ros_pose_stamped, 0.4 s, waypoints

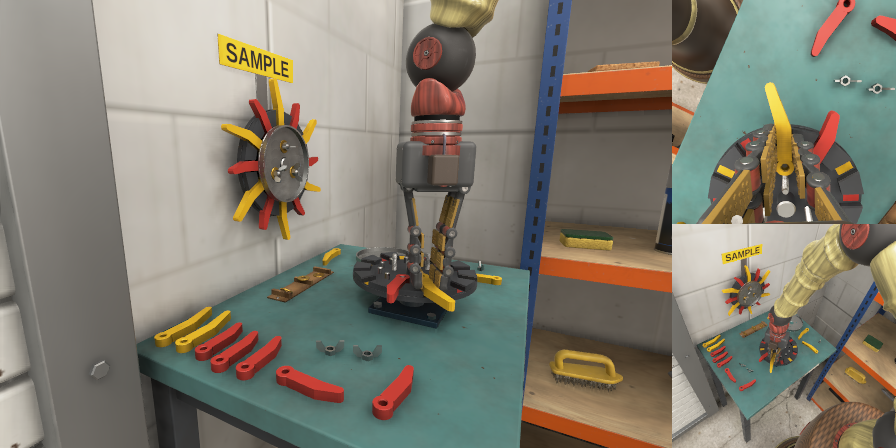R 501 -115 89, 0 0 -100, 90 43 0, 16. Base. Camera 430 372 260, 39 -90 -21, -92 -39 0
pose: {position: {x: 0.5013, y: -0.1154, z: 0.0885}, orientation: {x: 0.535, y: 0.845, z: 0.001, w: 0.001}}
gripper: {position: 0.0157}
base: {forward: 0.0000, left: 0.0000, turn_left: 0.000}

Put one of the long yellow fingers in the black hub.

pose: {position: {x: 0.5014, y: -0.1154, z: 0.0886}, orientation: {x: 0.534, y: 0.845, z: 0.001, w: 0.001}}
gripper: {position: 0.0312}
base: {forward: 0.0001, left: 0.0000, turn_left: 0.000}
